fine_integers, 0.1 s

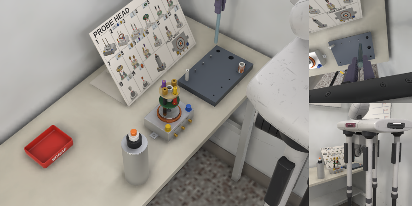R 687 -291 256, 0 0 -100, 10 -99 0, 13. Base. Camera -97 766 1258, 48 -45 -76, -70 -72 -1
68667,-29095,25617,-31338,-1578,36,1289,0,0,0

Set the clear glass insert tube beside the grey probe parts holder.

69461,-32089,21623,-31379,-1585,-19,1001,2,4,0
